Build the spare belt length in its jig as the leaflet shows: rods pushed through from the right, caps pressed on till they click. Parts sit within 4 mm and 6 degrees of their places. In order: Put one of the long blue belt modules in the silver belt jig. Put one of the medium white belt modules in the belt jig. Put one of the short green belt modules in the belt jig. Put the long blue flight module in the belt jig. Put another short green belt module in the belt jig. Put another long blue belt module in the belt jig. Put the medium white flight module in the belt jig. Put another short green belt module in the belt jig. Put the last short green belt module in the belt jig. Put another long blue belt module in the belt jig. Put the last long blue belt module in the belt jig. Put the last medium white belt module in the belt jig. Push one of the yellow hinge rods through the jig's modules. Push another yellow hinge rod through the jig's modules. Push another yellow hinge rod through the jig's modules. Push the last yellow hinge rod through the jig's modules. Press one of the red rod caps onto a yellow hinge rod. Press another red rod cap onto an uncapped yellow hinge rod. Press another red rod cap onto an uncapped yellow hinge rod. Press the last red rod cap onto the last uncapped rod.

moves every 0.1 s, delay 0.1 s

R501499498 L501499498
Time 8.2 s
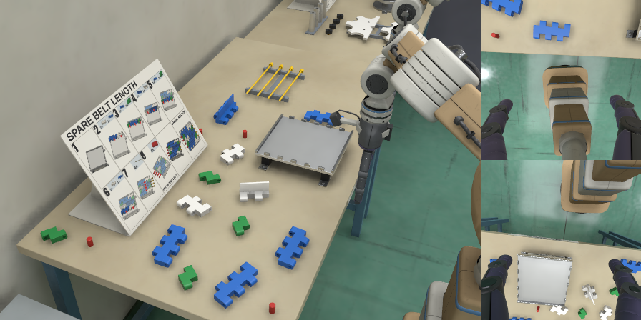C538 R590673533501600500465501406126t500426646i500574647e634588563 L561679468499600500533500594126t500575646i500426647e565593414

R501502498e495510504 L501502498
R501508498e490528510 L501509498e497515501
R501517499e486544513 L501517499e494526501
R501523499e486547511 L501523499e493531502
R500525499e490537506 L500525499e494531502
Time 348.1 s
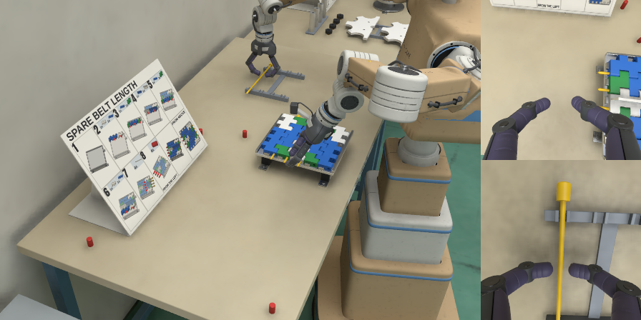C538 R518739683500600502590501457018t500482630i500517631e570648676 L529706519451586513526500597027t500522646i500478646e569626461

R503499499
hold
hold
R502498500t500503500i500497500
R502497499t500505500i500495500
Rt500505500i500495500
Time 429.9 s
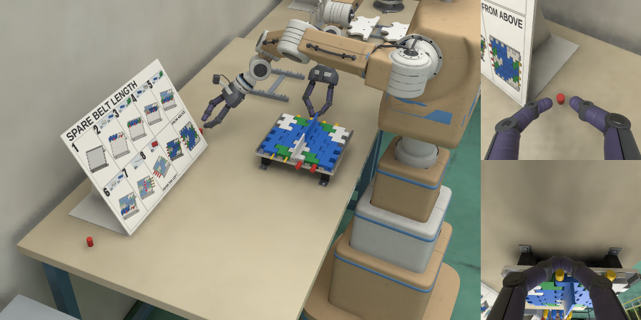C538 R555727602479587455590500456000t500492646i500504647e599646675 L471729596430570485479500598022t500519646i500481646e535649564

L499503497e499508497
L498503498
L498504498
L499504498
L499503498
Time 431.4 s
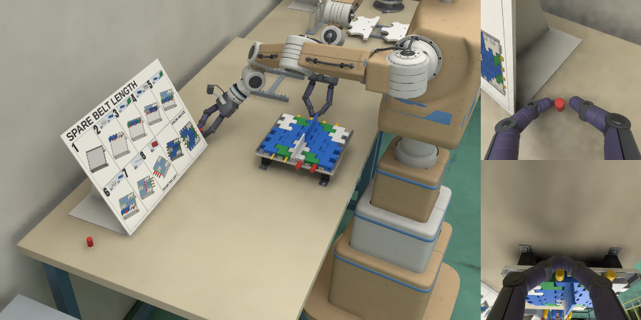C538 R555727602479587456590500456000t500492646i500504647e599646675 L466737595430570485479500598022t500520646i500481646e536659564

L502498498
hold
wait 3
L502497498
hold
hold
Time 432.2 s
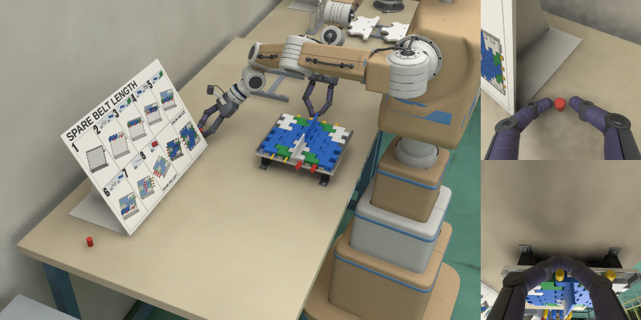C538 R555727602479587455590500456000t500492646i500504647e599647675 L466738595430570485479500598022t500520646i500481646e536659564

hold
L503498498
L504498499
hold
hold
hold
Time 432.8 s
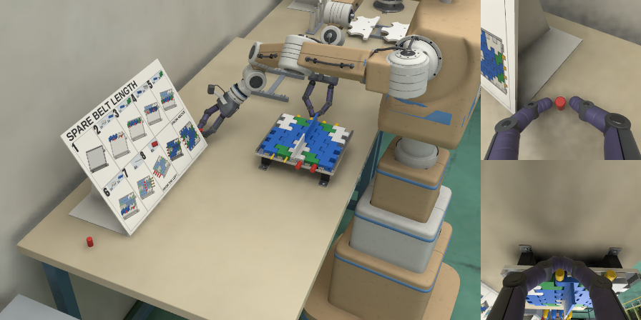C538 R555727602479587455590500456000t500492646i500504647e599646675 L467737595430570485479500598022t500520646i500481646e536659564

Lt500495500i500504500
hold
Lt500495500i500504500
Lt500495500i500504500
Lt500495500i500504500
Lt500499500i500501500
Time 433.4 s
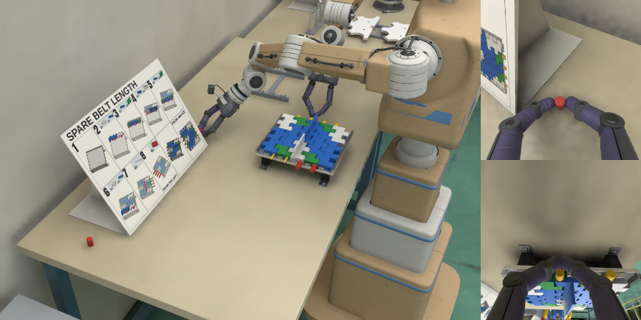C538 R555727602479587455590500456000t500492646i500504647e599646675 L467737595430570485479500598012t500513646i500485647e536659564

Lt500494497i500510496
Lt500488494i500520491
Lt500483491i500525487
Lt500484492i500523489
Lt500483492i500523489
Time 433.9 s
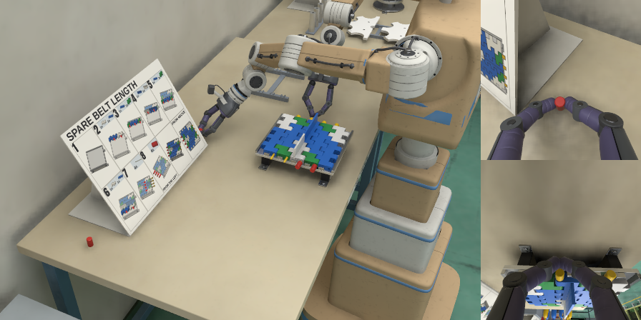C538 R555727602479587455590500456000t500492646i500504647e599646675 L467737595430570485479500598007t500511645i500487646e536659564

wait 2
L502495498
L503491498
L506487500
L510483502
L515479502e496488496
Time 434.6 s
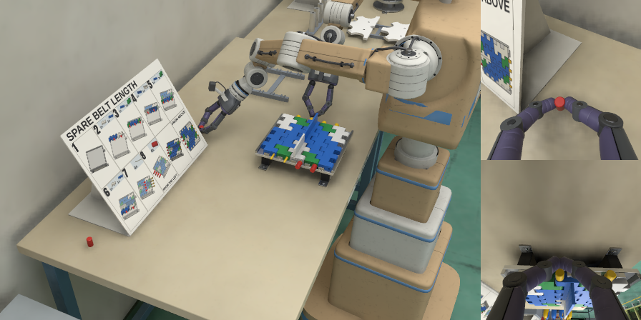C538 R555727602479587455590500456000t500492646i500504647e599647675 L468734595430570486479500598007t500511645i500487646e535656563

L517478501e496487496
L512485500
hold
L502498499
hold
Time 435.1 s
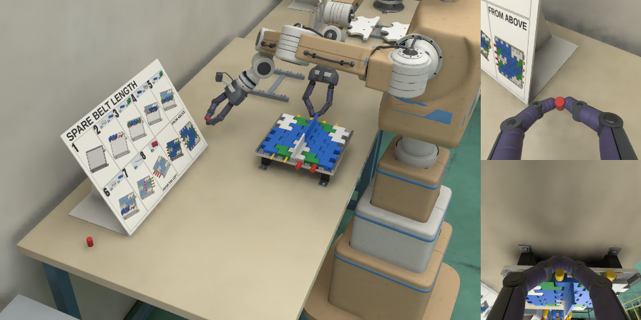C538 R555727602479587455590500456000t500492646i500504647e599646675 L473727596430570486479499598007t500511645i500487646e533651562

hold
L511492495500502498500
L521484491500505496500
L529475488501508494500e485467477
L535471484501509493500e489455475
L538470476501510491500e492448471
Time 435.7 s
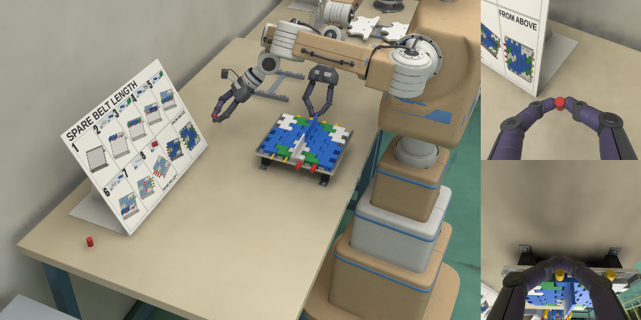C538 R555727602479587455590500456000t500492646i500504647e599646675 L480722594432573491486500599007t500511645i500487646e529643555

L536474470500509489500e496450467
L529481462501502487500e495463462
L521488457502493486500
L512495452502489485500
L507500449502488484500
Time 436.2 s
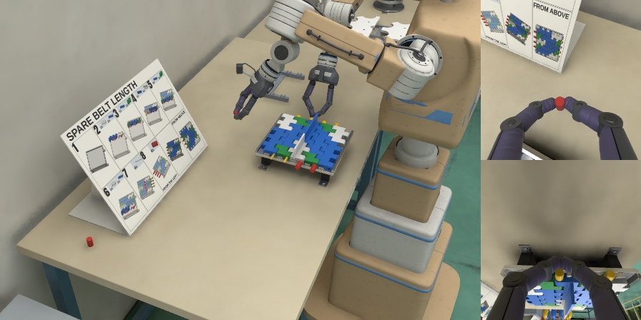C538 R555727602479587455590500456000t500492646i500504647e599646675 L496712578446584498493498600007t500511645i500487646e525622537

L505501448502489485500
L507500447502489485500
L509500450502489485500
L510502453502489485500
L511504463504489486500
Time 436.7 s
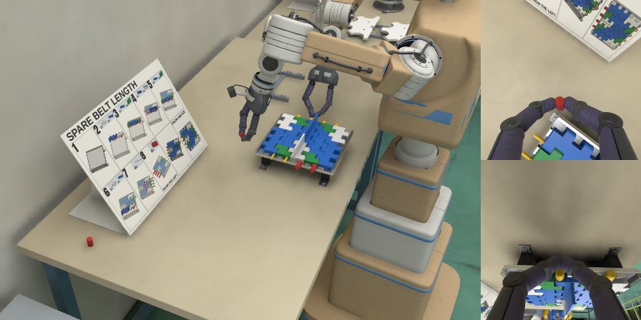C538 R555727602479587456590500456000t500492646i500504647e599646675 L499713551471595494473498596007t500511645i500487646e523623508

L512505473506489487500e507508467
L511504482507489488500
L509502487509490489500
L508501489509490489500
L508501491509489490500
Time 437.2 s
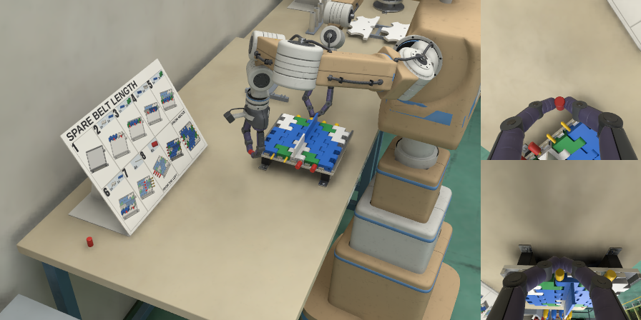C538 R555727602479587456590500456000t500492646i500504647e599646676 L504716538492600500456496590007t500511645i500487646e527627489

R501499499 L509502492510489489500
R500499498 L509503492510489489500
R500498498 L508503492509490490500
R500497498 L509503493510490490500
R500498498 L510504493510489489500
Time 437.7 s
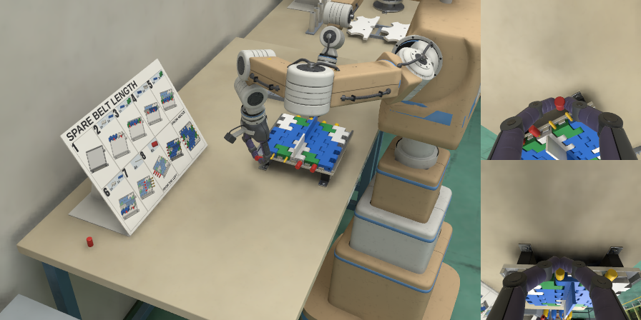C538 R555727601479587456590500456000t500492646i500504647e599647675 L508718533510598520438491578007t500511645i500487646e532634477

R500499497 L511504493510489489500
R500499498 L511505493510490490500
R500499498 L511505493510490490500
R500499498 L510505493510489489500
R500499498 L509504494510489489500
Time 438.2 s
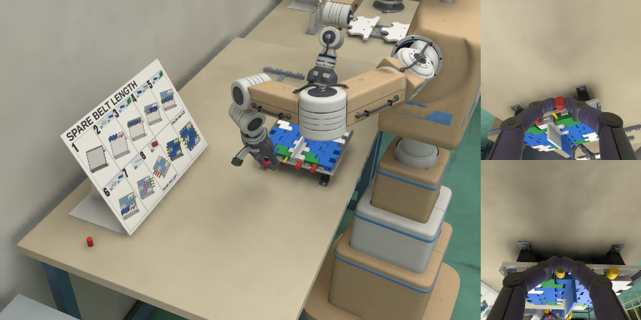C538 R554727600479587456590500456000t500492646i500504647e598647674 L513721530522589540423492563007t500511645i500487646e538641468

R500499498 L508504495510490489500
R501498498 L508504496509490490500
R500498498 L510504496509490490500
R500499498 L512504497508491492500
R500499498 L513506503505495495500
